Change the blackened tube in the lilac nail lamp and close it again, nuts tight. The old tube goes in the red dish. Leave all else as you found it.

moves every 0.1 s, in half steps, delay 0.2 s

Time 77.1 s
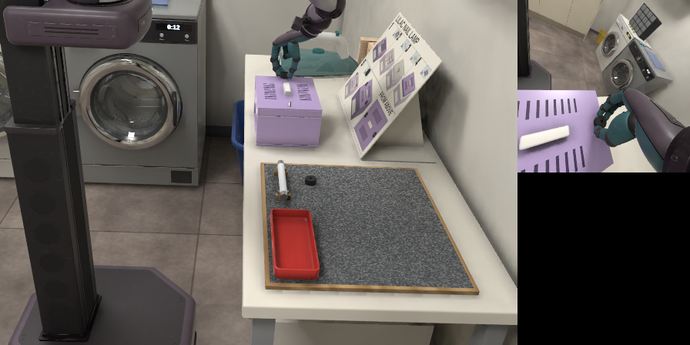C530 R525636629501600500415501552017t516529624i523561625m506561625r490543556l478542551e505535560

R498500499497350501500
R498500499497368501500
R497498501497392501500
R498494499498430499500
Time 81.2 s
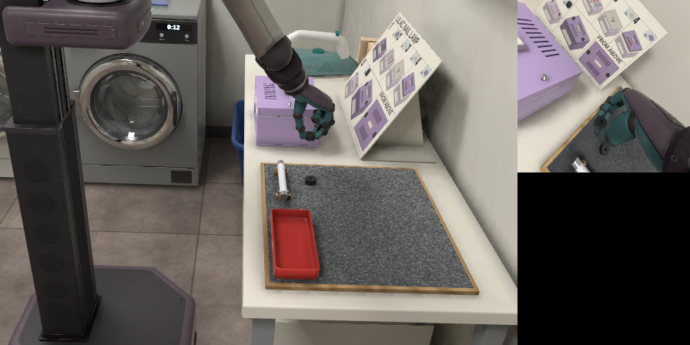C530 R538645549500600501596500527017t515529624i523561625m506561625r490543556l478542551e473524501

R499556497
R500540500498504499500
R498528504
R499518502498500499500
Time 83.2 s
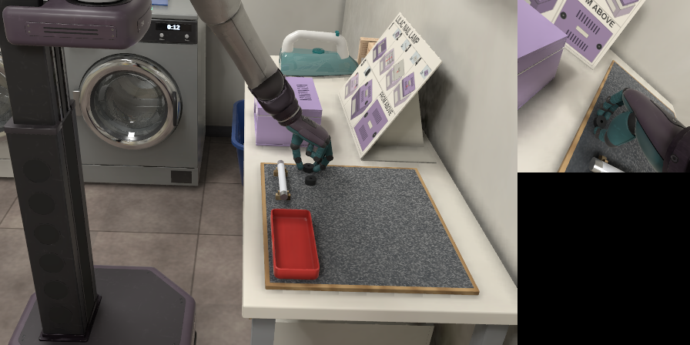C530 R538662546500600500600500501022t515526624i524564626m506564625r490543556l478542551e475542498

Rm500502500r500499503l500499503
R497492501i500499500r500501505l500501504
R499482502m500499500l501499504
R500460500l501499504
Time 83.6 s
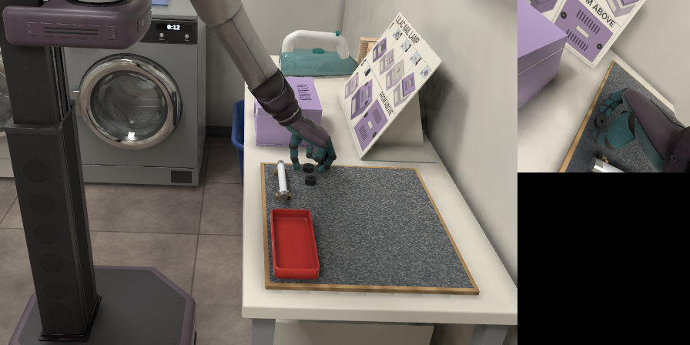C530 R538662546500600500600500501039t515520624i524574625m506574625r490541560l478540555e475542498

R500436500r500500502e493438505
R496410507e491414513
R491392520r500499501e489398521
R484382546r500499501
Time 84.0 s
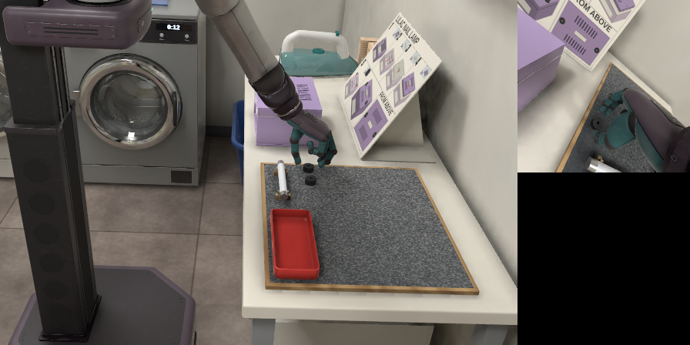C530 R538657546500600500600500501038t515520624i524573625m506573625r490541564l479539559e475537498

R477382578
R471392609500498500500
R468412632e530424580
R467434648e543452582
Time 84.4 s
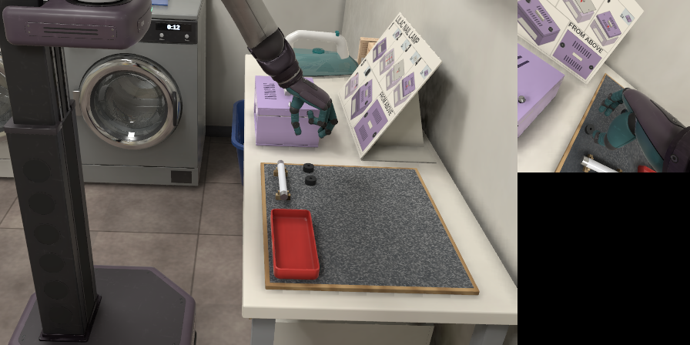C530 R536639552501600500600499501038t515520624i524573625m506573625r490540566l479539560e473520503

R467454655499498502500e554476586
R466468657e562494592
R465480656500496500500e565506596
R466490645e563516595
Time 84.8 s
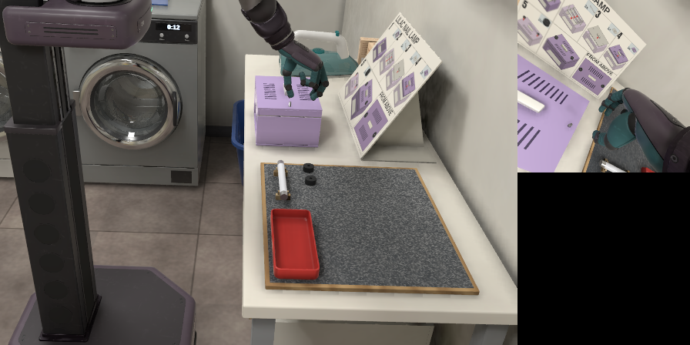C530 R532626574501600500600499502038t515520624i524573625m506573625r490540566l479539560e480510516

R469500626e556524586
R475510593e545530569
R483522557e534532543
R491522525
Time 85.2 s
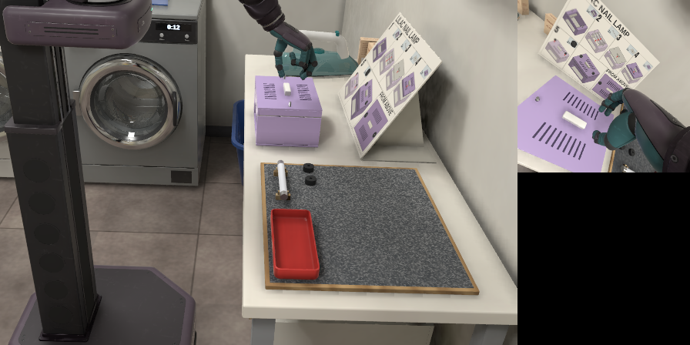C530 R527624598501600500600499504038t515520624i524573625m506573625r490540566l479539560e490512531

hold
R497506501
hold
hold
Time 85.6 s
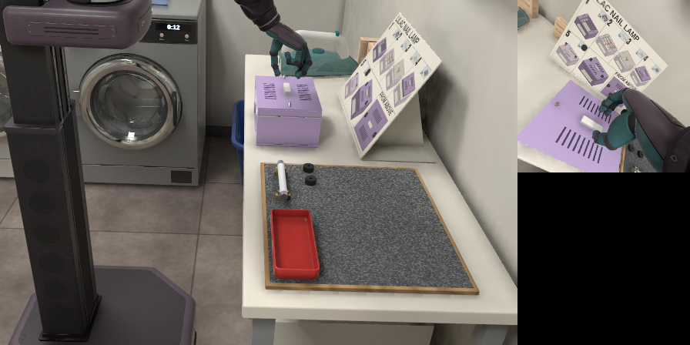C530 R525627606500600500600500504038t515520624i524573625m506573625r490540566l479539560e494516537

hold
hold
hold
R498498495
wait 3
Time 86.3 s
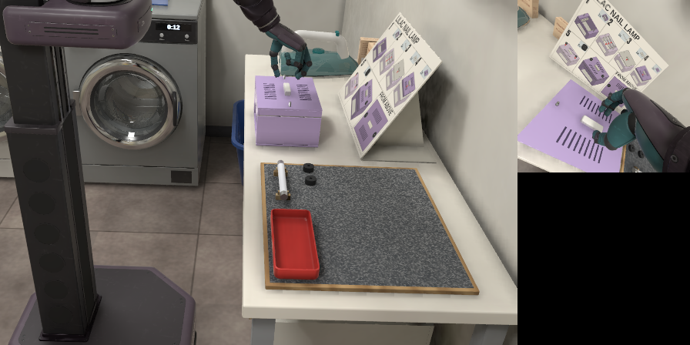C530 R525628605500600500600500504038t515520624i524573625m506573625r490540566l479539560e494516537

hold
R500510500t500505500i500496500m500496500
R500524500t500506499i500498500m500498499
R501540503t500504500i500497500m500497500
R501546503t500506499i500498500m500497500r500500499l500500499
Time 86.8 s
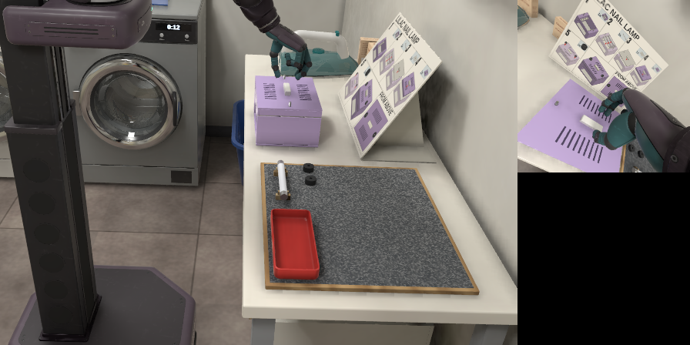C530 R525628605500600500600500504033t515522624i524571625m506571625r490540566l479539560e494516536

R499542502t500500501m500499500r500500501l500501500
R498532499500500500500t500506499i500497500m500497499r500500499l500500499e512532499
R498518499t500497500i500500501m500501500r500500501l500500501
Ri500501500
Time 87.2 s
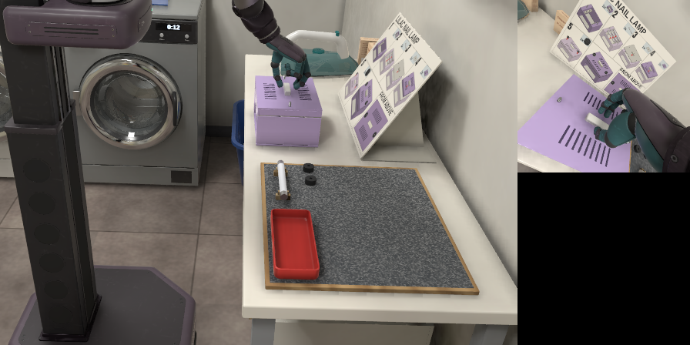C530 R526635606500600500600500504027t515527624i524568625m506568625r490540566l478539559e497522538

hold
hold
hold
hold
Rt500511500i500489500m500489500
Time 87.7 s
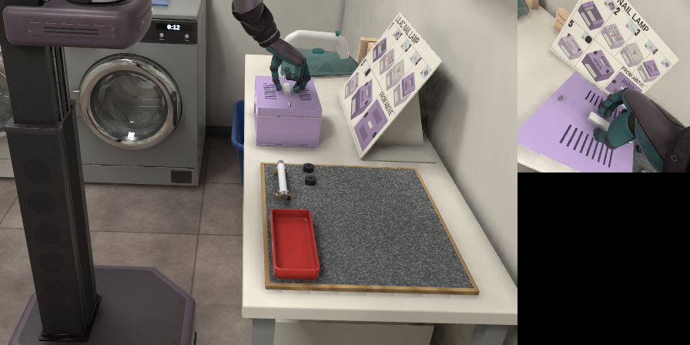C530 R526637606500600500600500504030t515524624i524569625m506569625r490540566l478539560e498525538

hold
Rt500503500i500497500m500498500
Rt501511497i499496498m500496498r500500498l501500499
Rt503529487i498487494m499488493r500500497l501500497
Rt506543476i497478491m499479489r500500497
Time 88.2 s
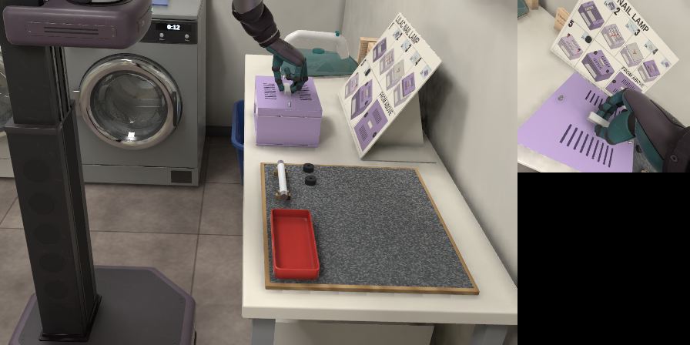C530 R526637606500600500600500504014t515532624i524561626m506561625r490540566l478539560e498525538

Rt506542475i496478490m499479489r500500497l501500497
Rt506542475i495477490m500479489r500500497l501500497
Rt506543474r500500497
R498496499i500477489r500500497l500500498
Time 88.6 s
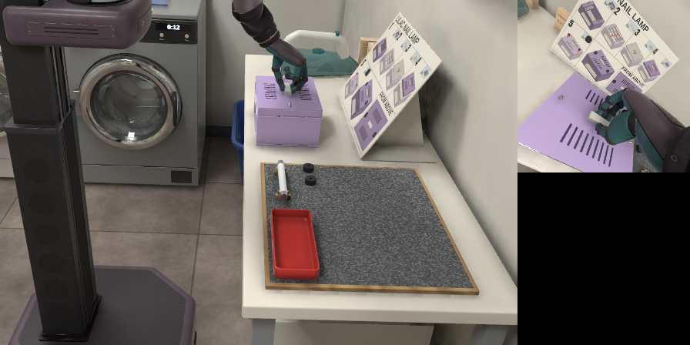C530 R526637606500600500600500504009t515535623i525559624m502559624r490540563l479539557e498525538

Rt507542474r500500497l500500498
Rt506540477i501479491m497481490l500501498
Rt505538479i500481492m497482491r500501498l500501498
Rt504535481i498482492m496483491
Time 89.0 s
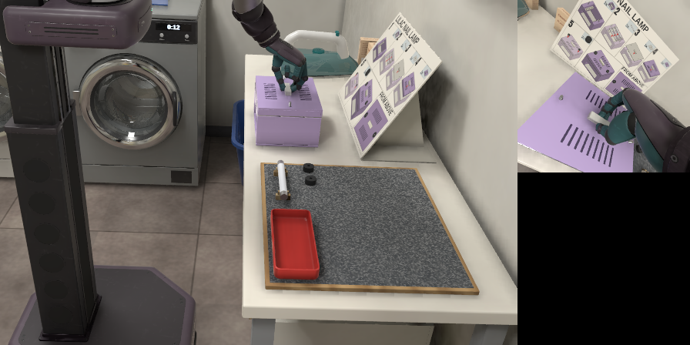C530 R526637606500600500600500504009t515535623i520559624m509559624r490540559l479539554e498525538

Rt502532484i495485494m495485493r500501498l500501499
Rt501528487i497487495m496487494r499501499l500501499
Rt503527488m501488494
Rt503528488m501487494r499501499l500501499
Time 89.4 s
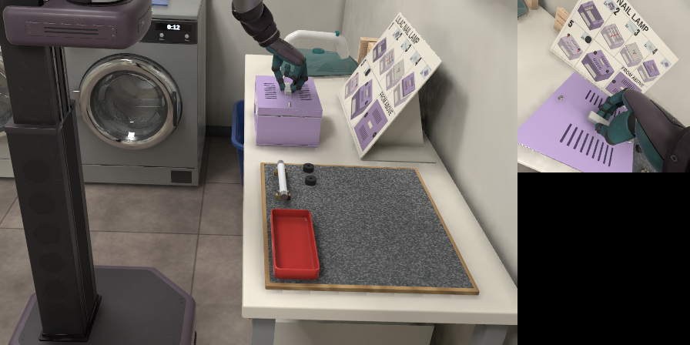C530 R526637606500600500600500504010t515535623i523559625m504560624r490541557l479540552e498525538

Rr500501499l502497503
hold
hold
hold
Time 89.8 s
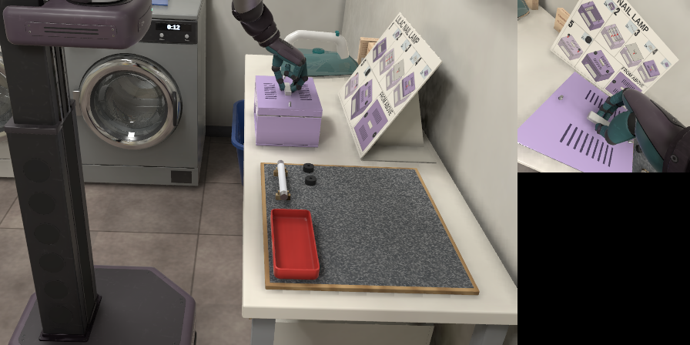C530 R526637606500600500600500504010t516534624i523560625m506560624r490542556l479539552e498525538

hold
Rt503528487
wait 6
R497496501
hold
hold
R497494501
R497492501
R497488501
R497484501
